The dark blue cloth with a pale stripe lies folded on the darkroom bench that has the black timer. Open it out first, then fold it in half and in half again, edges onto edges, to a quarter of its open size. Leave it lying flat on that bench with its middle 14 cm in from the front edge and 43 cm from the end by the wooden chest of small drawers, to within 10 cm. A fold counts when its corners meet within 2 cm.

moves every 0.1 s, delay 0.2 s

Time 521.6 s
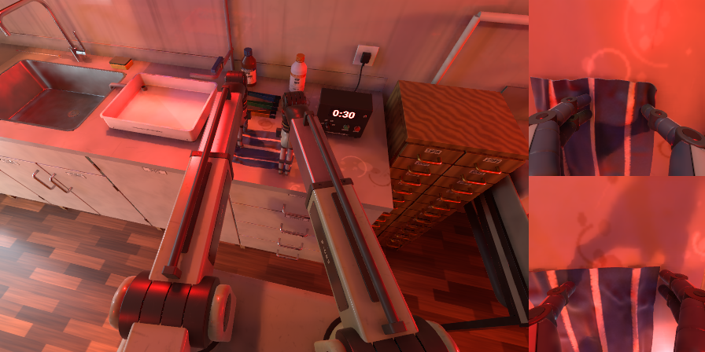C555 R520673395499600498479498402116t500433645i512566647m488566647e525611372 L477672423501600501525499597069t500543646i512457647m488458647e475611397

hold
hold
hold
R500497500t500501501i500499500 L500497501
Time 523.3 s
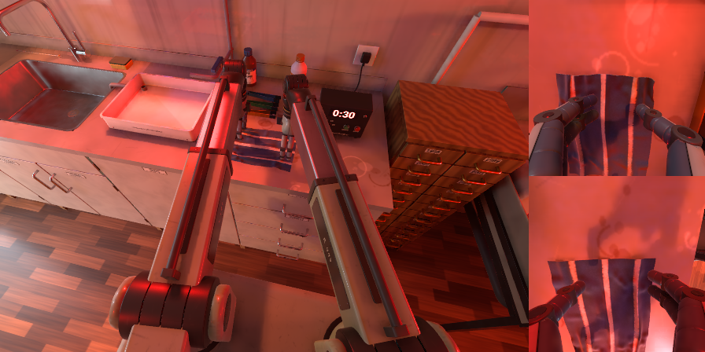C555 R520663400498600497480496402084t500448645i512548646m488549646e526603378 L477663421501600499525501597050t500535646i512466647m488468647e475603396

R497496511t500508500i500488500m500488500 L499494489t500494500i500506500m500505500
R497496510t500508500i500488500m500488500 L499496490t500494500i500506500m500505500
R498497507t500510500i500489500m500488500 Lt500497499i500502499m500502499
Rt500512500i500495500m500495500 L500498497t500494498i500504499m500504499
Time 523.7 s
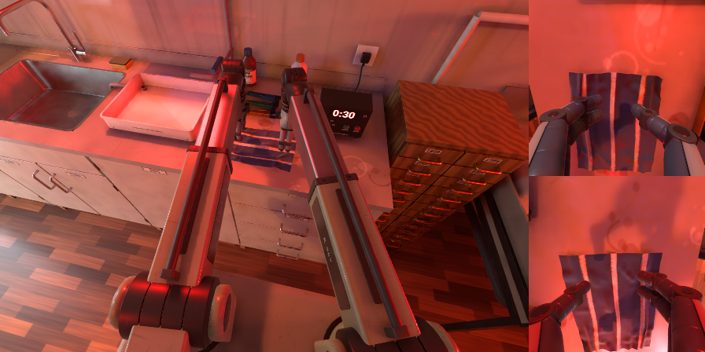C555 R519662405498600496480496402061t500456646i512534646m488535646e524601382 L476660417501600499525501597038t500528646i512473647m488473647e475601392

Rt500512500i500496500m500495500 Lt500497499i500502499m500501499
Rt500512500 Lt500495499i500504499m500503500
Rt500502500i500497500m500496500 Lt500494498i500505499m500505499
Rt500505500i500499500m500499500 Li500505499
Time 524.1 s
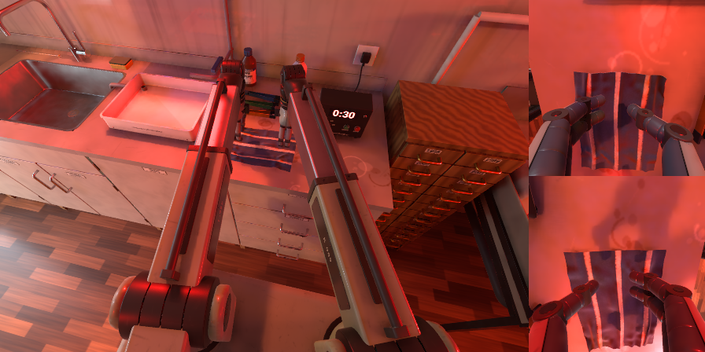C555 R518661406498600496480496402039t500468646i512525646m488525646e524601384 L476660415501600499525501597028t500522645i512477646m488476646e475601391

Rt500503499i500498500m500498500 Lt500504501i500498501m500499501
Rt500503500i500500501m500501500 Li500497501
hold
Ri500501500m500501500
